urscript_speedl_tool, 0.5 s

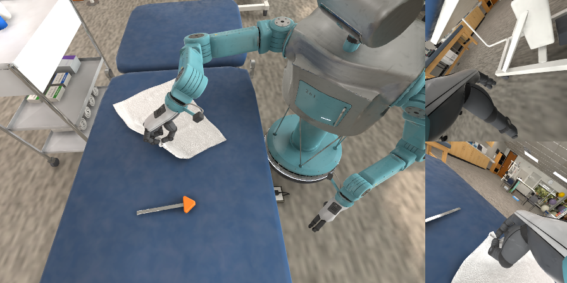R -187 554 347, -8 98 -18, -96 -12 -25, 0, tips 18 40 105, 19 56 108, 6 45 63. L 409 956 208, 1 100 1, 68 -1 73, 96, tips 15 12 123, 21 -106 124, 4 -106 125. Camera 1402, -4 85 53, 100 5 0

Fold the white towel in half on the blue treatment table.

speedl(in_tool([-0.004, -0.090, -0.019, -0.04, 0.00, -0.02]), a=5) # right
rq_move(255) # right
set_thumb([0.000, 0.000, 0.000]) # right
set_index([0.000, 0.000, 0.000]) # right
set_middle([0.000, 0.000, 0.000]) # right
speedl(in_tool([0.000, 0.000, 0.000, 0.00, 0.00, 0.00]), a=5) # left
rq_move(0) # left
set_thumb([0.000, 0.000, 0.000]) # left
set_index([0.000, 0.000, 0.000]) # left
set_middle([0.000, 0.000, 0.000]) # left
